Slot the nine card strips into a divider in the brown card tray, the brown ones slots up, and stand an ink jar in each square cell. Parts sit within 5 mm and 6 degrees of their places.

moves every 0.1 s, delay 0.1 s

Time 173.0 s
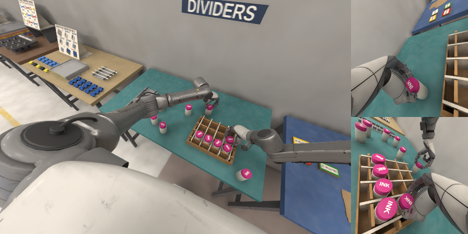C554 R583659328498600500473499596042t514520634i526579636m507578635r489547560e641548266 L564661394501600500404501473040t513480634i526424636m507423636r489456571e465601341

R499479499t499494500i500507500m500508500r501498506 L498481499t502479495i499508498m500507497r500500497
R500472498t500497500r501497507 L498470498t501480496i499512498m499512497r500500497
R503469497i500501500r500498507e501472496 L497464495t501481496r500500497
R513473491e505472488 L493461486t501481496r500500497
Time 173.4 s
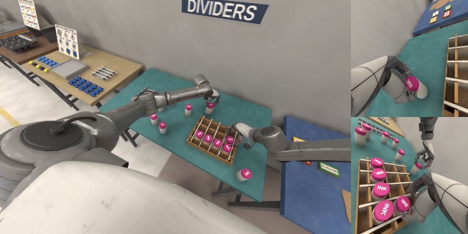C554 R583652328498600501473499596055t513515634i526586636m507586635r489544566e641542264 L563655393500600500404500473038t514476633i526422635m507421635r489456568e463600342

R525480484r500500503 L490461477t501479495r500499497
R535487477 L488467473t501479495m500510497r500499497
R541491474 L488474471t501479495r500499497
R545493473 L485482465499501501500t501479495r500499497e479502500
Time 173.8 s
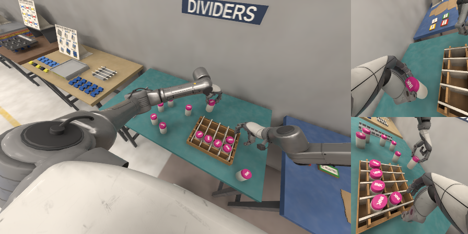C554 R593644322498600501473499596055t513515634i526586636m507587635r489543571e646534253 L560640386501600501404501473038t514477634i525423635m506422635r489455564e455598344

R545494474499500499500 L481487458t501479495e476506497
R544494474 L478490452t501479495r500499498e475510494
R542494474 L477490450t501479495r500499499
R540494475 L477494451t501479495
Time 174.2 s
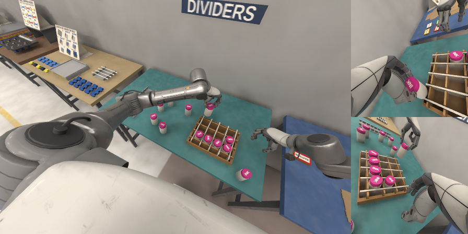C554 R609642313499600500473499596055t513515634i526586636m507587635r489543571e651531234 L554634372500600501404500473038t514477634i526423635m506422635r489455561e444601342

R537494477 L479499454t501479495
R530496482500500499500 L485510466t501479495
R520497487 L491520479t501479495
R510498494 L495524491t500479495
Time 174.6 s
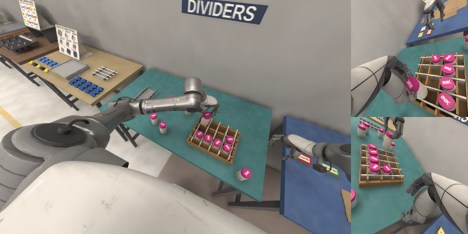C553 R627639303499600500473499596055t513515634i526586636m507587635r489543571e653531218 L546633352500600501404501473038t514477634i526423635m506422635r489454560e436607338

L497521497t500479495
L498513499t500479495
L499505499t500479495
Lt500479495
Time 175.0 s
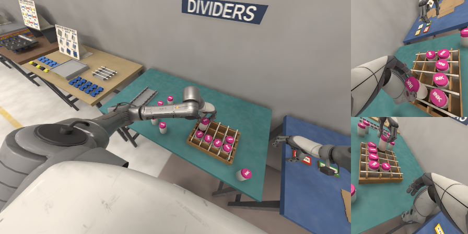C554 R630639302500600500473500596055t513515634i526586636m507587635r489543571e653531215 L544642350500600500404500474038t514477634i526423635m506422635r489454560e435611334

Lt500479495
R499499499 L498499499t500479495
Lt500479495
Lt500479495
Lt500479495
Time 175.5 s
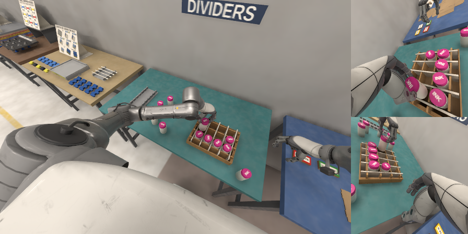C553 R630639302500600500473500596055t513515634i526586636m507587635r489543571e653531215 L544642350500600500404500474038t514477634i526423635m506422635r489454560e435611334

L499500499500500499500t500479495
L498501499t500479495
L498502499499500499500t500479495
L498503500t500479495
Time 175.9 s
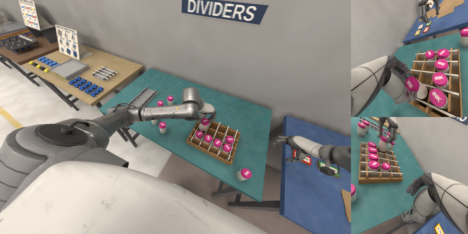C553 R630639302500600500473500596055t513515634i526586636m507587635r489543571e653531215 L544643350501600500404500474038t514477634i526423635m506422635r489454560e434611333

L498505500500500499500t500479495
L499508499t499479495
L499512499t499479495
L499519499t499479495
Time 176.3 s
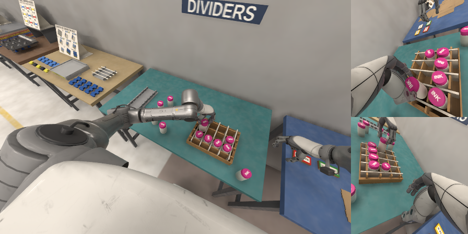C553 R630639302500600500473500596055t513515634i526586636m507587635r489543571e653531215 L544646350501600499404501474038t514477634i526423635m506422635r489454560e434612332

L498524499t499479495
L498525499t499479495
L498522500t499479495
L499516499t499479495
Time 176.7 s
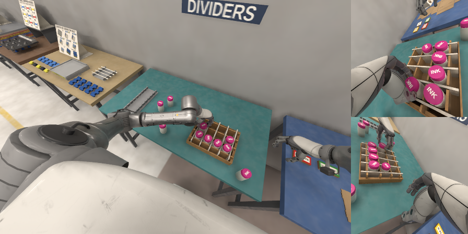C553 R630639302500600500473500596055t513515634i526586636m507587635r489543571e653531215 L544656350501600499404501474038t514477634i526423635m506422635r489454560e433616329

L499508499t499479495
L499503500t499479495
Lt499479495
Lt499479495
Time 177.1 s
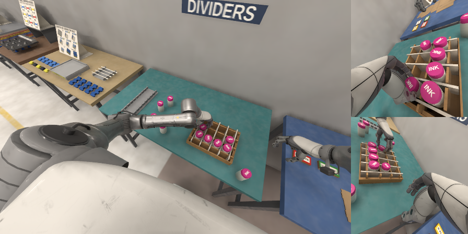C553 R630639302500600500473500596055t513515634i526586636m507587635r489543571e653531215 L545660350502600499404501474038t514477634i526423635m506422635r489454560e433618327

Lt499479495
Lt499488498i499506499m500505499
L498500499t500499500i500501500m500501500
Lt500501500i500499500m500499500
hold
Lt500501500i500499500m500499500
L499499500i500499500m500499500
L499493500t499504500i500495500m500496500
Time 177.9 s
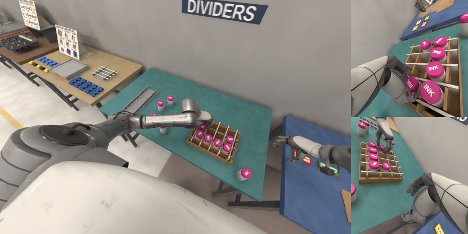C553 R630639302500600500473500596055t513515634i526586636m507587635r489543571e653531215 L544660350502600499404501474042t514479634i526421635m506421635r489454560e433618327

L499483499t499506500i500492500m500492500r500502505
L498474501m500494500
L497469503r500501507
L493473512r500501506
